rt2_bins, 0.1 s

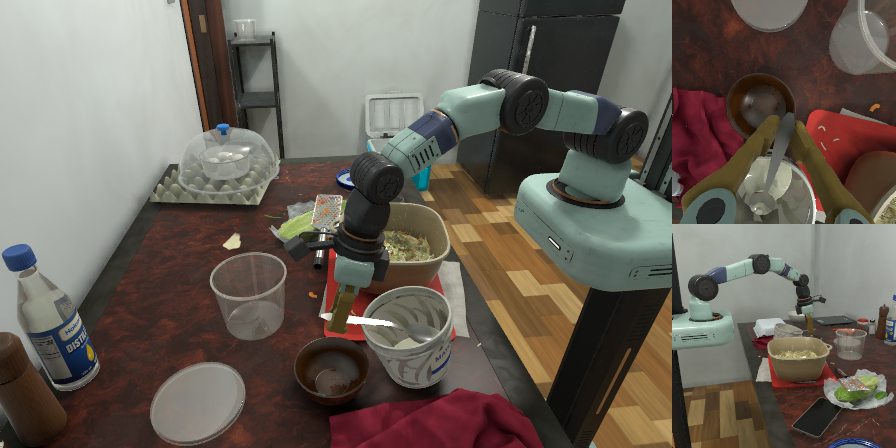R 491 133 849, 22 4 -97, -15 -99 -8, 12. Camera 534 583 1281, -8 -85 -51, -100 10 -1

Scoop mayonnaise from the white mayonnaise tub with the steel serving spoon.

0 126 129 129 128 128 128 255
